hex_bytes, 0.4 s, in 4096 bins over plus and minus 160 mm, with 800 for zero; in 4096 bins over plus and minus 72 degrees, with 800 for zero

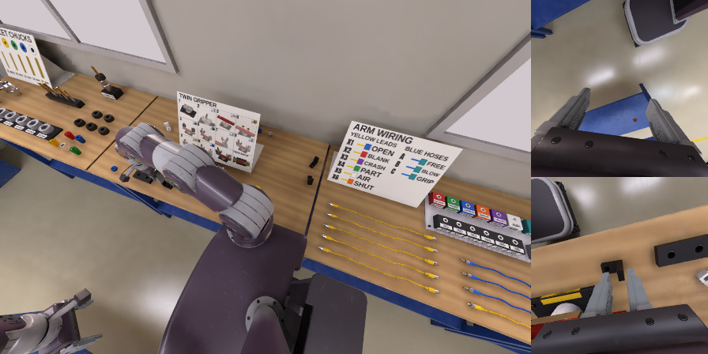R -492 781 431, 0 100 0, -92 0 40, 26. L -494 674 -88, 0 100 0, 60 0 -80, 89. Base. Head -69 61. Camera 856, 0 87 49, 100 0 0

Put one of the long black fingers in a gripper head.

7FC814804800800800B9F8008008008008008000CD800800800800800
